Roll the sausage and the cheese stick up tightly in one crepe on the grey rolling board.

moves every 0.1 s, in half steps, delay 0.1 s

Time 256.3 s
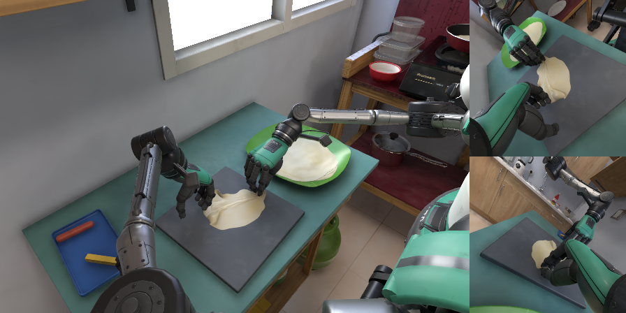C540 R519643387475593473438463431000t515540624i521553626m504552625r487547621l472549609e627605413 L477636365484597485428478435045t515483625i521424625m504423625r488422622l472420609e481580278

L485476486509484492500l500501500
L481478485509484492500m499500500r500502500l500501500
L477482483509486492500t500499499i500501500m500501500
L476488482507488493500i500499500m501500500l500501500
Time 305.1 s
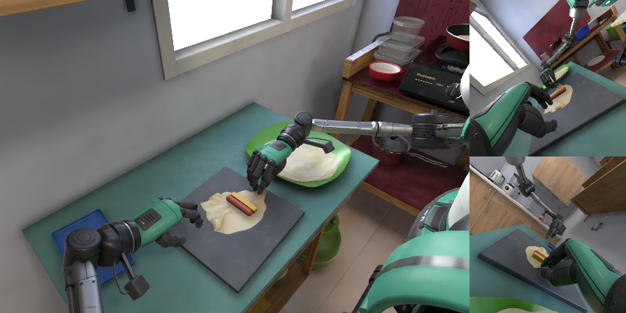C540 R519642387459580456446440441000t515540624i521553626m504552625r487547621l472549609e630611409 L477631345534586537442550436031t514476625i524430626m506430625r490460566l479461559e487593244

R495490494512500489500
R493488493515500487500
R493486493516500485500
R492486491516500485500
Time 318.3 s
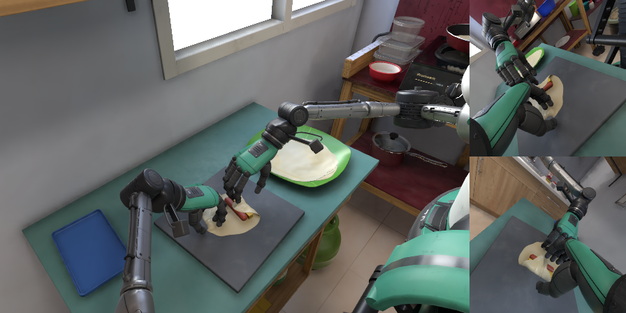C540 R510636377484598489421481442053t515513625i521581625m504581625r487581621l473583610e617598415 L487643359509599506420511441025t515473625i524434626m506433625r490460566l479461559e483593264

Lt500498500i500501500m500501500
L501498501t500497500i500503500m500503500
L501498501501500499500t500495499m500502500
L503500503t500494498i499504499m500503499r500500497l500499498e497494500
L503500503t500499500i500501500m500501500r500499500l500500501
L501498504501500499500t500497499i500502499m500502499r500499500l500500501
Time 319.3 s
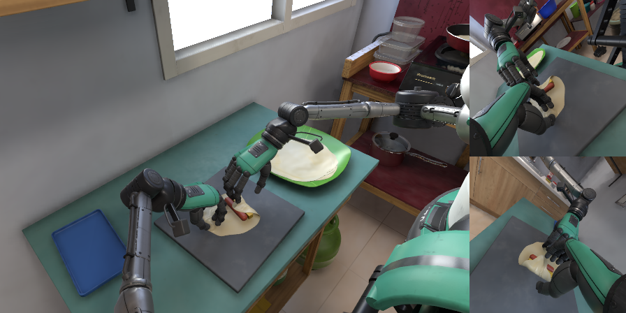C540 R510636377484598489421481442053t515513625i521581625m504581625r487581621l473583610e617598415 L488643360510599507420513442011t516465623i523440624m506438624r490459564l478461558e483592265

Ll501499498
Lr500499497l500499498
hold
Li500501500m500501500
Rt500499500i500501500m500501500r500501500l500501500
L499496499
R503498500501500499500t500498500i500502500m500502500r500502500l500502500 L497494497499500501500
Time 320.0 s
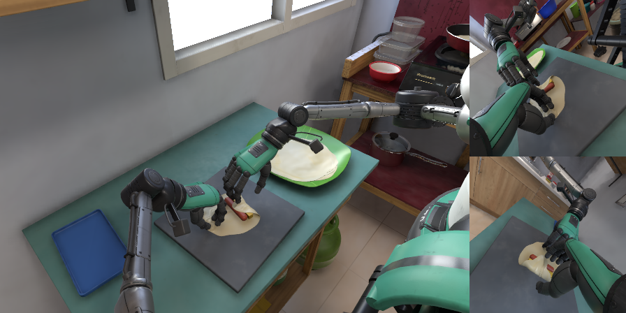C540 R510636377484598489421481442053t515513625i521581625m504581625r487581621l473584610e617598415 L488643360510599507420513442009t516464623i523441625m506439624r490458559l478459554e483592265

Rt500498500 L496490496497500503500t500501500i500499500m500499500r500501501l501500501
R503500500501500499500t500497500i499502500m500502500r500502500l500502500 L495488494497500505500t500505502i500496501m500497501r500500502l501502503
R504500499503500497500i499502500m500502500r500502500 L492492494t499511502i500490501m500492501r500503504l500501503
R503498497502500496500t500497500i500503500m500502500r500503500l500502500 L491496492497500503500t500507501i500495501m500496501r500502504
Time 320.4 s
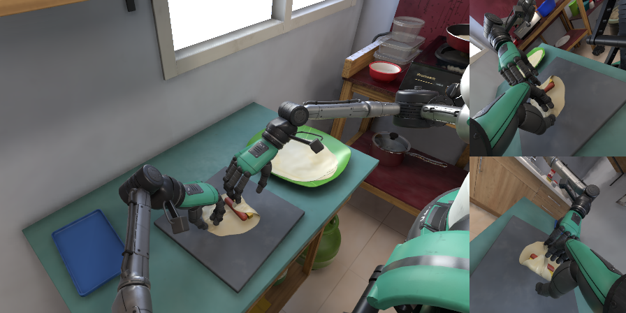C540 R511636377485598489421482442057t515511625i521583625m504583625r487583621l472586610e617598415 L487641359508599506420510441011t515465623i523440625m506438625r490459560l479460555e483591265

R501498499502500496500t500497500i500503500m500503500r500503500l500502500 L488498492t500509500i500493500m500493500l500500502
R503500500503500497500 L486500491499500501500t500502500i500499500m500499500r500500502
R503500500503500497500t500497500i500503500m500503500r500503500l500502499e498490504 L488500489t500506500i500494500m500494500l500500502
R501500499503500497500l500502499 L487500488t500502500i500498500m500498500r500499501
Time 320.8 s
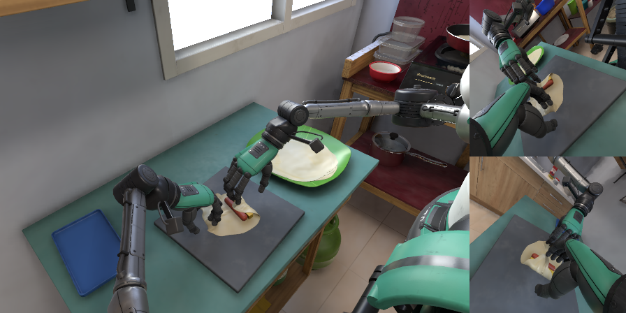C540 R512636376488599491420485441064t515508625i521586625m504586625r487587621l472589609e616597416 L484641357507600504419508441029t515475624i524431625m506431625r490461564l478461558e482590264

R501500499503500497500t500497500i500503500m500503500r500503500l500503499 L485498489499500501500t500507500i500493500m500493500r500499501l501500501
R501500499502500496500t500497500 L485500489t500502500i500498500m500499500
R501500501502500496500t500496500i500503500m500503500r500503500l499505498 L488500489500500503500t500506500i500494500m500494500
R501500501503500497500 L489500491t500502500i500499500m500499500
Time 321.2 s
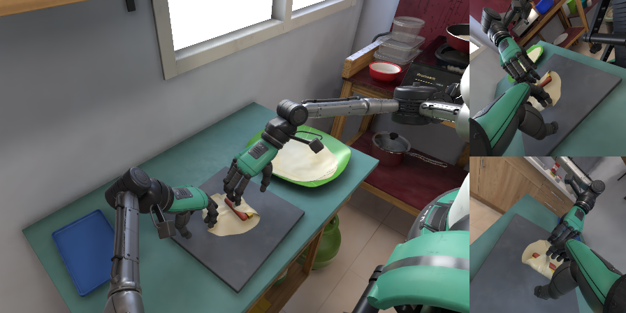C540 R512636376490599493420488441070t515504625i521589625m504589625r487590621l473590609e616596416 L481641355506600504419507441040t515480624i524426626m506426625r490460566l479461559e482590263

R501500499503500497500t500497500i500503500m500503500r500503500l500504498 L491500492t500507500i500494500m500493500
R501500499502500496500t500497500i500503500m500503500r500503500 L491500492499500501500t500502500i500498500m500498500
Rt500497500i500503500m500504500r500503500l499506498 L493500495t500506500i500494500m500494500
R500502500501500499500i500503500r501503500l499506498 L497502497499500501500t500502500i500498500m500499500
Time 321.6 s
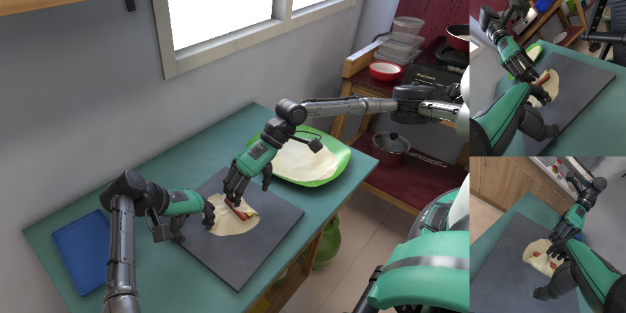C540 R512636377493600495420491441079t515500625i521593625m503593625r487594621l473592608e614595416 L478641353505600503419506441050t515486624i524421626m506420625r490460566l479461559e482590262

R501508499t500498500i500503500m501503500 L499504499497500505500t500507500i500493500m500494500
R501512499501500499500t500498500r500502500l500503499 L500506500494500508500t500511500i500489500m500489500
R500514500 L501506501492500509500t500515500i500485500m500485500
R497510500m500501500 L504506502494500508500t500514500i500488500m500486500
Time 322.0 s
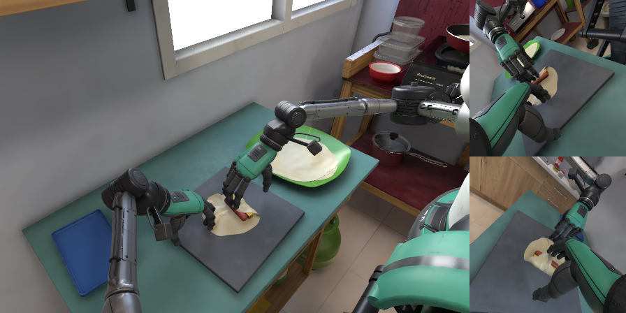C540 R512638377494600496420493441085t514497625i521597625m504597625r488597621l472597606e614596416 L478642353501600500419501441070t515496625i524410626m506410626r490460566l479461559e482589262

L503504500i500493500
R500502500
L500500500
hold
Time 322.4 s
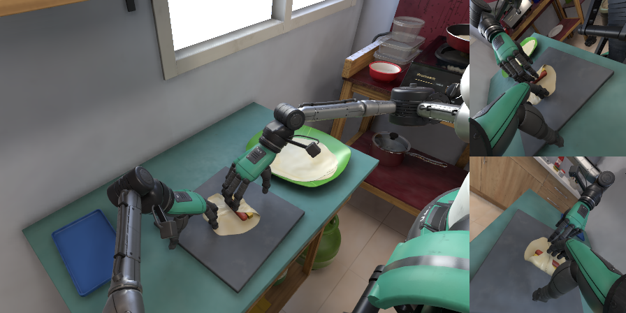C540 R512639376494600496420493441086t514497625i521597625m504597625r487597621l472598606e614596416 L478643353498600498419497441092t515507625i524400626m506400626r490460566l479461559e482589263

hold
L500494500
L500488500501500499500
L500484500
L500484500501500499500
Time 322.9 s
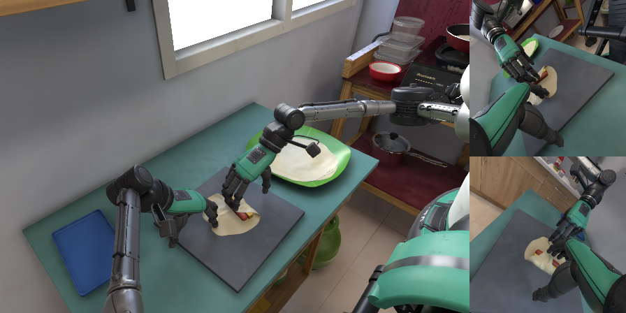C540 R512639377494600496420493441086t514497625i521597625m504597625r487597621l472598606e614596416 L478641353498600499419498441092t515507625i524400626m506399626r490460566l479461559e482589263

L499484499
L499486499500500497500
hold
hold
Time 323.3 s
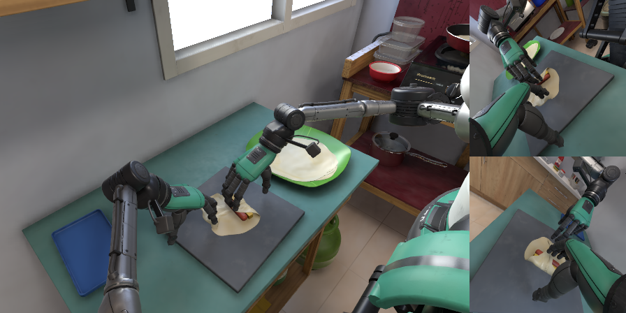C540 R512639377494600496420493441086t514497625i521597625m504597625r487597621l472598606e614596416 L478638353500600499419500441092t515507625i524400626m506399626r490460566l479461559e482588262

hold
R503494500m500499500 L503500503
R504488502499500501500i500499500r500499500l500499500 L504500507
R504486502t501501500 L508500512
R504488502499500501500m500499500 L509502513499500501500
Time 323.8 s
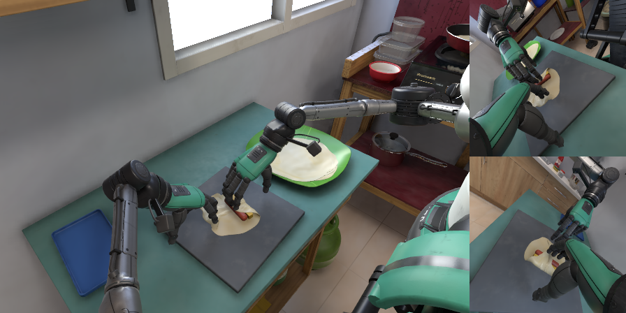C540 R512638377494600495420492441085t514497625i521596625m504597625r487597621l472597606e614596416 L478639353500600499419500441092t515507625i524400626m506399626r490460566l479461559e482588263

R504490504500500503500t500504500i500497500m500498500r500494500l500496502 L509504513
R504492504500500503500t500501500i500499500m500499500r500499500l500500501 L508504512500498503500
R505492503497500503500 L505506509
R505492503497500503500 L503510503499500501500
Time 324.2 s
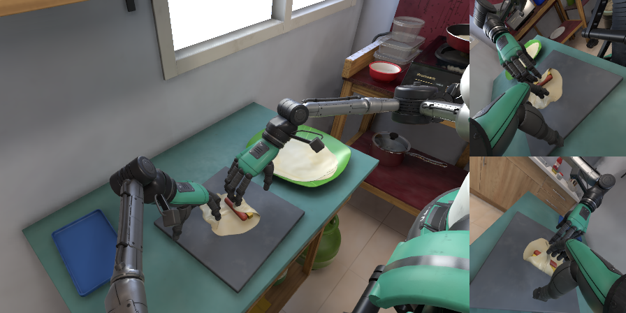C540 R513636377492600495420491441081t515499625i521594625m504595625r487593621l472595607e616596416 L480639356499600499419499441092t515507625i524400626m506399626r490460566l479461559e482589265

R504496502 L501512501499500501500e498496504
L500514500499500501500
L500510500500500503500
L501508499
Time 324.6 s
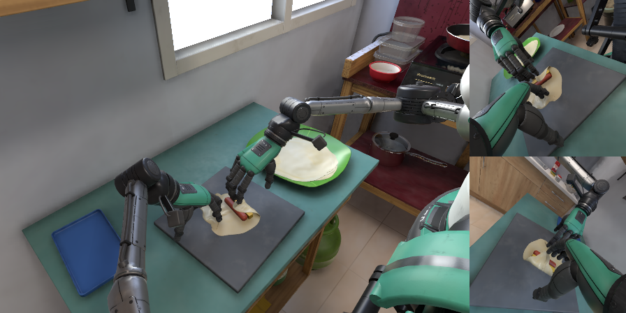C540 R514635378491599494420489441081t515499625i521595625m504595625r487595621l472595607e617596417 L480642357498600498420497440092t515507625i524400626m506399626r490460566l479461559e482589266

L499504496
L495502494500498500500
L492502491497496500500
L491502487499496501500m501502500
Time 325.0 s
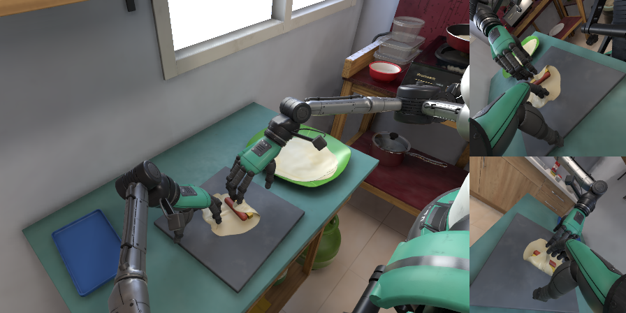C540 R514635378491599494420489441081t515499625i521595625m504595625r487595621l472595607e617596417 L480643356497600498420496440093t515507625i524400626m506399625r490460566l479461559e482589266

L490502485500496500500
L488502484500494500500
L488502484499494501500m500502500
L490502485499496501500
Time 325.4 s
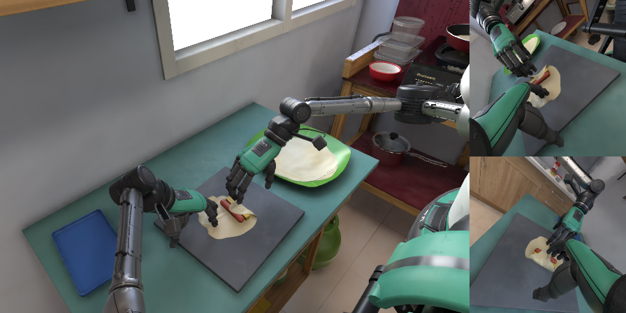C540 R514635378491599494420489441081t515499625i521595625m504595625r487595621l472595607e617596417 L478643353497600498422496437093t515507625i524400626m507399625r490460566l479461559e482589263

L492502488500496500500
L495502491m499502501
L496500496
L497500497
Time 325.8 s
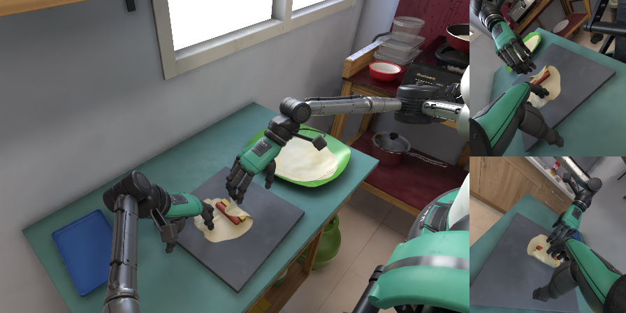C540 R514635378491599494420489441081t515499625i521595625m504595625r487595621l472595607e617596417 L476643351497600498424497435092t515507625i524400626m507399625r490460566l479461559e482588260

hold
Lm500502500
hold
Lm500502500
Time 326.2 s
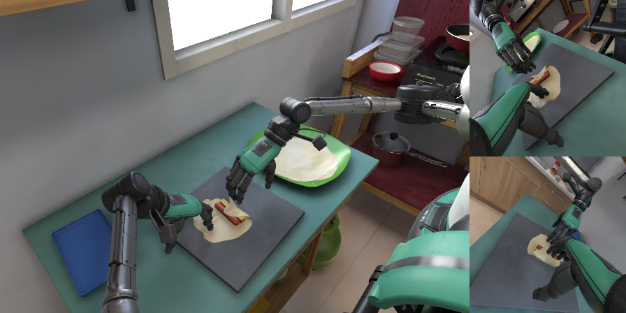C540 R514635378491599494420489441081t515499625i521595625m504595625r487595621l472595607e617596417 L476643351497600498424497435092t515507625i524400626m506399625r490460566l479461559e482588260

R496500498500498500500 L497502497499498501500
R492500494 L496500493
R486500491500496500500 L492502488499496501500
R481498488500494500500 L490502485500494500500
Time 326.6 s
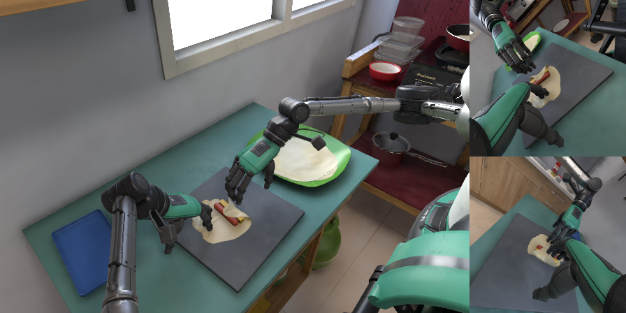C540 R513635377491599493420489441081t515499625i521595625m504595625r487595621l472595607e616596416 L475643350497600498425496434092t515507625i524400626m506400625r490460566l479461559e482588259

R478498485500494500500 L490502482500494500500
R477498483500494500500 L488500481500494500500m501502501
R477498483500492500500 L488500481499494499500
R475498484500492500500 L488502481499494499500
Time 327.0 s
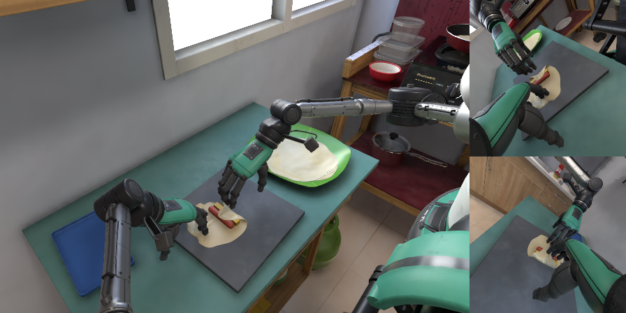C540 R509635374491599493423489437081t515499625i521595625m504595625r487595621l472595607e611597415 L473643347497600498428496431092t515507625i524400626m506400625r490460566l479461559e483588256

R475500484500494500500 L487502482500494500500
R477500483503494500500 L487502482499494501500
R477498483503492500500 L488502481499494501500m499501501
R475498484500492500500 L488502481m499501500
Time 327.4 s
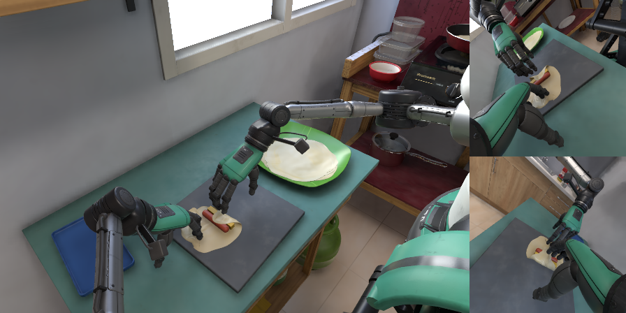C540 R504635371492599493427490433081t515499625i521595625m504595625r487595621l472595607e604597413 L471643343498600498431497428092t515507625i524400626m507400626r490460566l479461559e483587252

R477500486500494500500 L488502481500496500500
R478500485500494500500 L487502482500494500500
R480500486500494500500 L488502484
R481500488500494500500e476492492 L490500485499496501500
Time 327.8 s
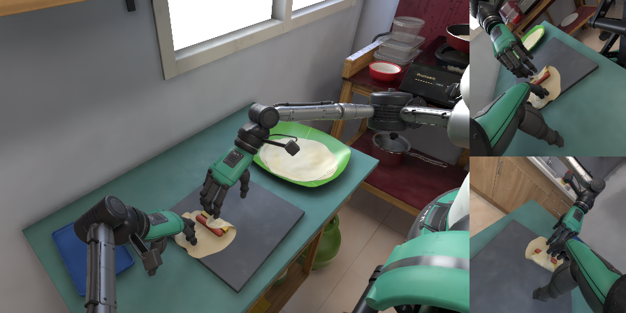C540 R499635368493599493430490429081t515499625i521595625m504595625r487595621l472595607e597597410 L468643339498600498434497425092t515507625i524400626m506400625r490460566l479461559e484586249

R485500489 L492500488
R489500491500496500500 L495502491
R495498494500498500500
hold
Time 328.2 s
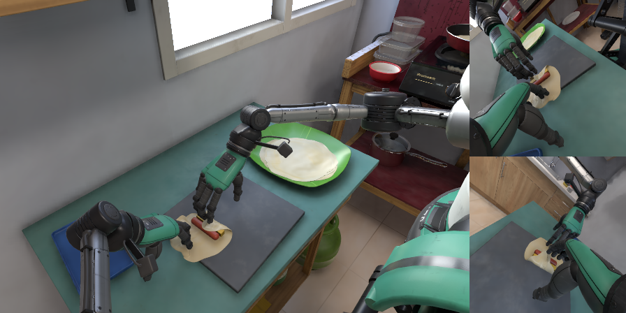C540 R495635365493600493433490426081t515499625i521595625m504595625r487595621l472595607e593596408 L466643336498600498435497424092t515507625i524400626m506400625r490460566l479461559e484586247

hold
hold
L501502501t500499500
R500500500 L504502502t500495501i500501500m500503500r500500498l500500498
L505502503500500500500t501500500i500499500m500501500r500500501l500501500
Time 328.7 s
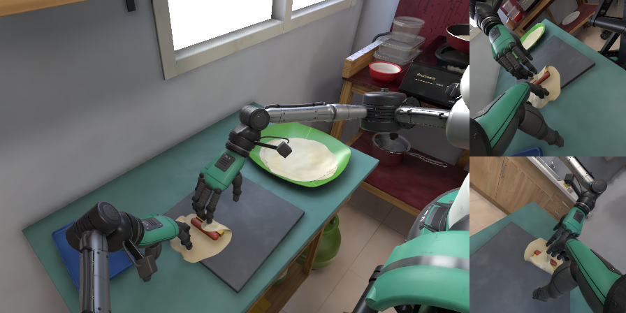C540 R495635365493600493433490426081t515499625i521595625m504595625r487595621l472595607e593596408 L466643336498600498435497424092t515507625i524400626m506400625r490460566l479461559e484586247

L505502506t500496501i500501500m500503500r500500499l500500499
L505502506t500500499i500501499m500501500r500500501l500500501
L505502506501500499500t500499500i500499500m500501501
L504502504t500497500i500501500m500503500r500499498l500500499
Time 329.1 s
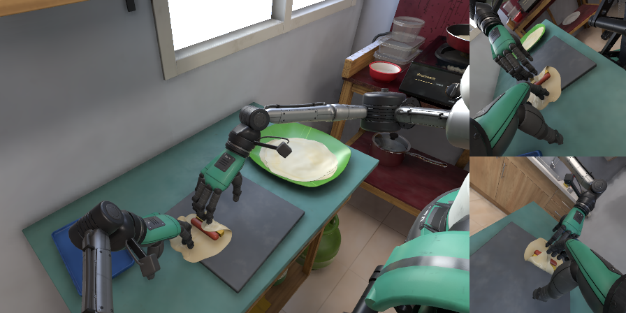C540 R495635365493600493433490426081t515499625i521595625m504595625r487595621l472595607e593596408 L467643337498600498435497424086t515504625i524401626m506403625r490460565l479461559e484586247

L503502503501500499500t500498500i500504500r500500501l500500501
L504502504503500497500t500498499i500503499m500504500r500500501l500500501
L505502506503500497500t500496499i500504499m500506500e499496501
L507502507504500496500t500497500i500504500m500506501
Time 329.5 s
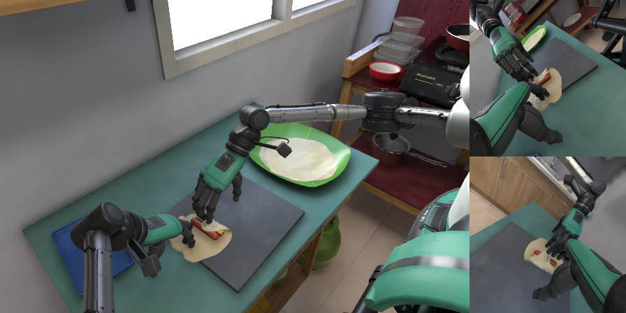C540 R495635365493600493433490426081t515499625i521595625m504595625r487595621l472595607e593596408 L468643338500600500435500424080t515501625i524404626m506407625r490460566l479461560e484587247

L505502506504500496500t500494500i500507500m500505500
L505502506504500496500t500495500i500511500m500505500
L507502507504500496500t500494500i500512500m500505500
L507502507506500495500t500490500i500506500m500505501
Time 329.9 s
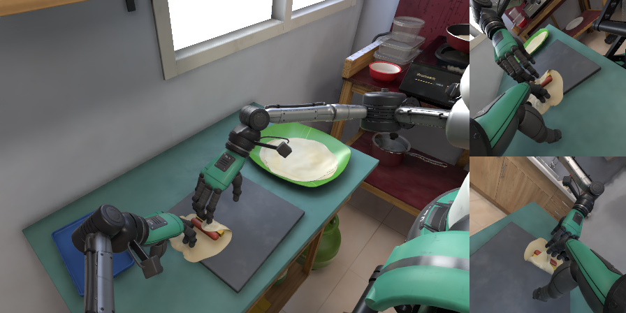C540 R495635365493600493433490426081t515499625i521595625m504595625r487595621l472595607e593596408 L469644339502600503435504424069t515496625i524410625m506413625r490460566l479461560e484587247

L505502506509500492500t500489500i500506500m500506501
L505502506510500491500t500489500i500505500m500505500
L505502506512500489500t500490500i500507500m500507500
L504502507513500488500t500497500i500505500
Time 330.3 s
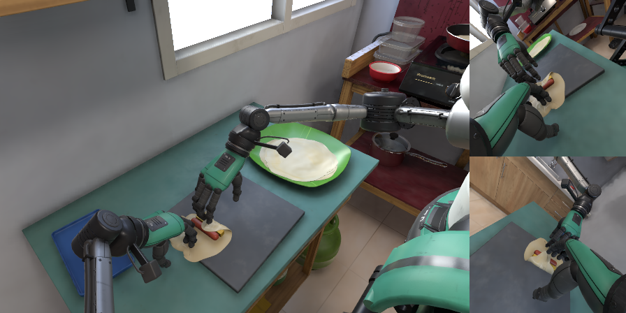C540 R495635365493600493433490426081t515499625i521595625m504595625r487595621l472595607e593596408 L471644341507599508435511424048t515484625i524421625m506421625r490460566l479461560e485588247

L502500506513498491500t500497500i500505500m500505500
L503502503510498494500t500496500i500505500m500505500
L504500502506500495500i500505500m500505500
Lt500499500i500501500m500501500
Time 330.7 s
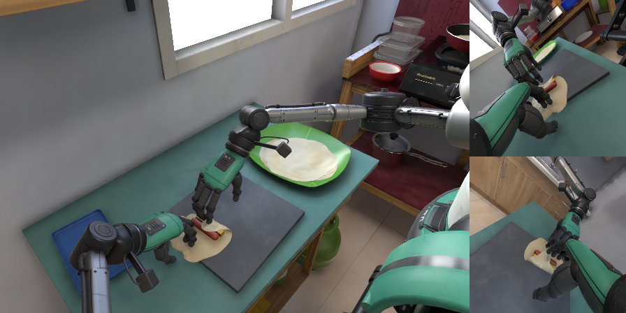C540 R495635365493600493433490426081t515499625i521595625m504595625r487595621l472595607e593596408 L472645343515597518437524426033t515477625i524429625m506429625r490460566l479461560e486590246

L500500500501500499500t500494498i500503499m500503499r500500498l500500498
Lt500498500i500501500m500501500r499500500l501500500
Lt500495499i500503499m500503499r500500499l500500499
Lt500501501i500500501m500501501r500500501l500500501
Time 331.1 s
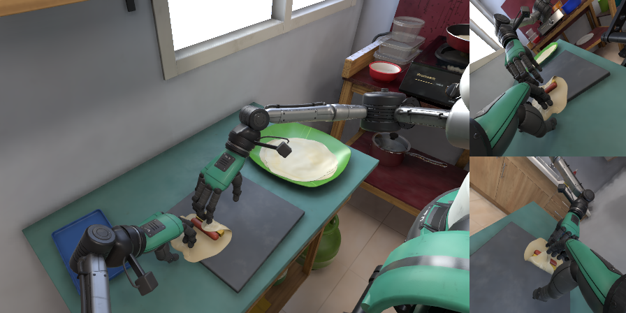C540 R495635365493600493433490426081t515499625i521595625m504595625r487595621l472595607e593596408 L472645343517597520438526426025t515473624i524432625m506432625r490460565l478461559e486591246

L503500500501500499500t500499500i500501500m500501500
Lt500497500i500501500m500502500r500500498l501500498
L501502501503500497500t500499500i500501500m500501500r500500501l501500500
L500502503504500496500t500496499i500502499m500502499r500500499l500500499
L500502503504500496500t500501500i500499500m501500500r500500501l500500501
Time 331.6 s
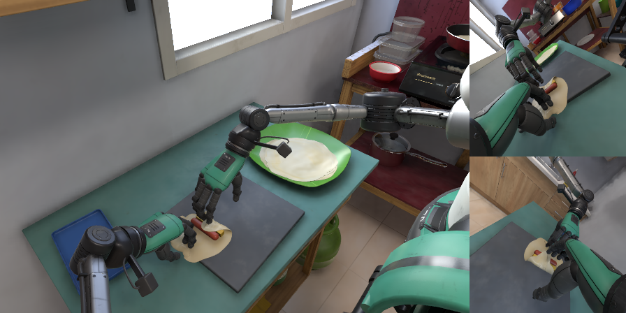C540 R495635365493600493433490426081t515499625i521595625m504595625r487595621l472595607e593596408 L472645343517596521438527426021t515470624i524434625m506434625r490460565l479461558e486591246

L501502501504500496500t500497499i500501500m500501500r500500499l500500499
L501502501504500496500t500501501i500500501m500500501r500500501l500500501
L501500501506500495500t500501500i500499500
L501500501504500496500t500497500i500501500m500501500r500500499l500500499
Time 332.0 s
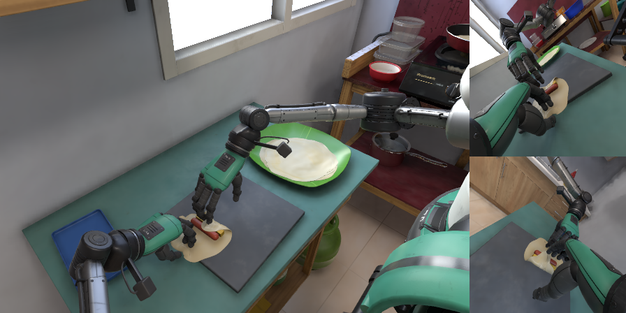C540 R495635365493600493433490426081t515499625i521595625m504595625r487595621l472595607e593596408 L472645344521595524439532428018t515468624i524435625m506436624r490460565l479461559e486592246

L503502503504500496500t500501500m500500501r500500501l501500500
Lt500497500i500502500m500501500r500500499
L503500500503502497500t500500501r500500501l500500501
Lt500499500
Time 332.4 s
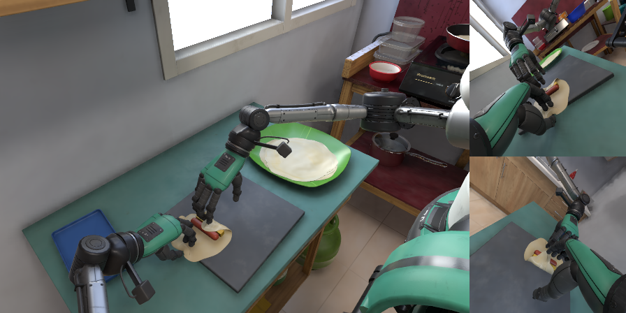C540 R495635365493600493433490426081t515499625i521595625m504595625r487595621l472595607e593596408 L473645344524593528440536429017t515468624i524436625m506437625r490460566l479461559e486593247

L500500500500500500500t500496499i500503500m500503500r500499498l500500498
Lr500500497
Lr500500497l501500497
L500502500t500498499i500501499m500502499r500500497l501499497
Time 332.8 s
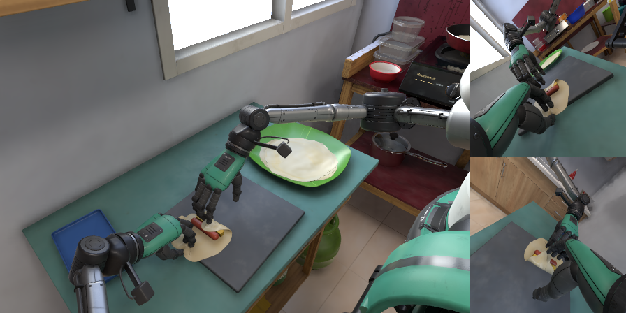C540 R495635365493600493433490426081t515499625i521595625m504595625r487595621l472595607e593596408 L473645344524593528440537429012t516465624i524438625m506438625r490459564l479461558e487593247

Lt500499500i500501500
Lm500501500r500499498l500499499
Lm500501500
hold
L501502499499500501500
L503500500496500504500t500502501r500500502l500500502
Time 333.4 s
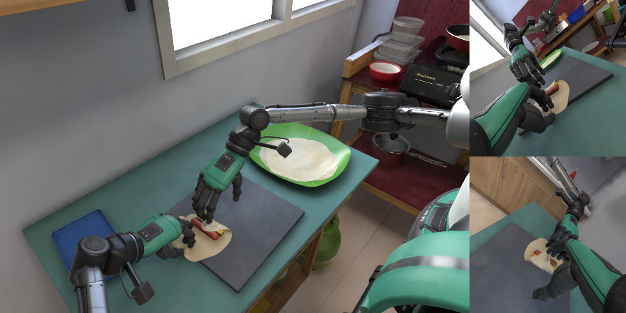C540 R495635365493600493433490426081t515499625i521595625m504595625r487595621l472595607e593596408 L473645344524593528440537429009t516463623i524440625m506439624r490459560l479460555e487594247

L503500500493500507500m500499501r500501506l500501505
L503498500490500509500t500497499i500502499m500501500r500501504l500501503
L504498502485500510500r499500499l500500499
L505496503482500513500t500496499i500502500
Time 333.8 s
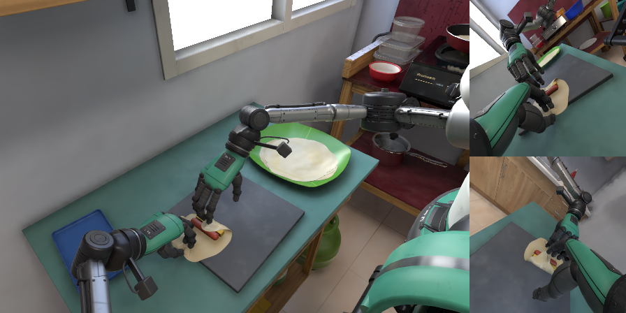C540 R495635365493600493433490426081t515499625i521595625m504595625r487595621l472595607e593596408 L473645344520595524438531428009t515464624i524440625m506439625r491460565l479461559e486592246

L504496504482500516500r500500497l501500498
L504496504482500516500r500500497l501499498
L503498503482500513500m500501500l500499498e491482511
L503498503484500512500t500499500i500501500r500499498
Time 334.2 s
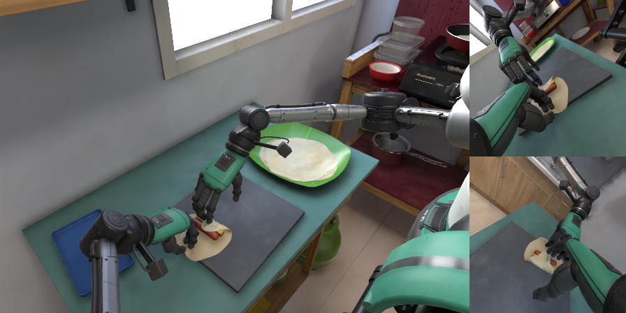C540 R495635365493600493433490426081t515499625i521595625m504595625r487595621l472595607e593596408 L474644345509599511436514425004t516460623i524442625m506440624r490460561l479460556e485590248

L503498503488500511500m500501500l500500499
L501498501491500508500m500501500r500499499
L501498499494500505500t500499500i500501500
Lm500501500
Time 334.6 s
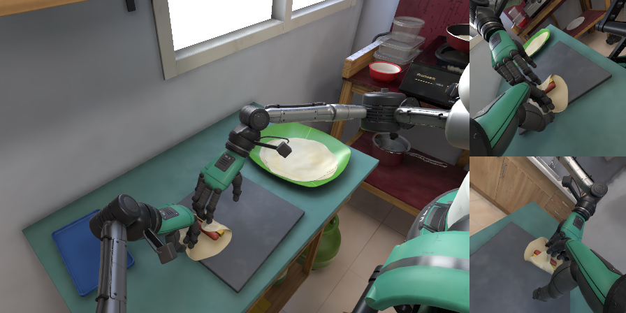C540 R495635365493600493433490426081t515499625i521595625m504595625r487595621l472595607e593596408 L474644345502600501435502424003t516460623i524443625m506441624r490459559l478459554e483587250

L500498500t500499500
Li500501500m500501500
Lt500499500
Lm500501500
Lt500498499i499502499m500501500
L500500500499502501500t500497499m500502500r500499499l500500499
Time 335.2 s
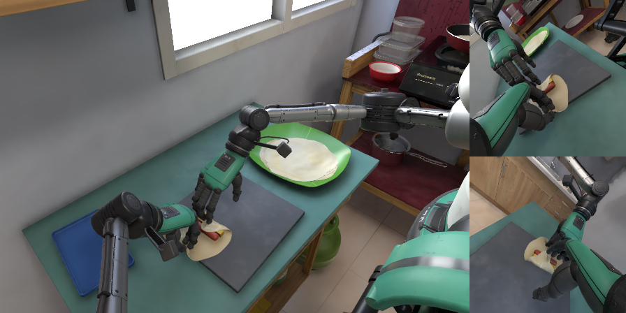C540 R495635365493600493433490426081t515499625i521595625m504595625r487595621l472595607e593596408 L474644345501600500435501424001t516459623i524444625m506443624r490459559l478459554e483587250

L501500499499504501500
L501500499500506500500
L501500499500506500500r500500499
L500500497500506500500i500503499l501499499
